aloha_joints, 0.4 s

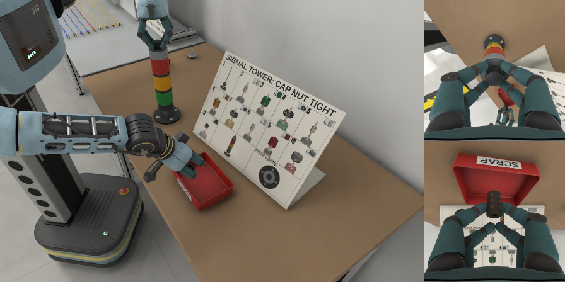R joints 100 51 -120 86 115 -36 -118, 605 -214 115, 38 43 -82, -75 66 0, 17, tips 18 -17 131, 19 16 131, -19 9 129, -19 -6 128. L joints 115 36 -96 103 -68 94 79, 437 110 292, 0 0 -100, 97 23 0, 18, tips 19 17 131, 19 -18 131, -19 -17 131, -19 17 131. Torso joints 696. Base. Camera 724 -711 691, -10 71 -70, 99 14 0
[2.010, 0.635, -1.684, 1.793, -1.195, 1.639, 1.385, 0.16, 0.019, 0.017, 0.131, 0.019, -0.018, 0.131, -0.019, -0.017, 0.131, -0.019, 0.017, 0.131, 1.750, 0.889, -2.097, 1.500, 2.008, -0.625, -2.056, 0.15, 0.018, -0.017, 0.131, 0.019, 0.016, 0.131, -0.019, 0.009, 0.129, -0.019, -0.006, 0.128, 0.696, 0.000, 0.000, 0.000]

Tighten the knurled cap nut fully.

[2.092, 0.625, -1.779, 1.793, -1.140, 1.582, 2.362, 0.10, 0.019, 0.013, 0.131, 0.019, -0.014, 0.131, -0.019, -0.012, 0.131, -0.019, 0.013, 0.131, 1.750, 0.889, -2.097, 1.500, 2.008, -0.624, -2.057, 0.02, 0.018, -0.011, 0.129, 0.019, 0.007, 0.127, -0.019, 0.008, 0.128, -0.019, -0.005, 0.128, 0.697, 0.000, 0.000, 0.000]
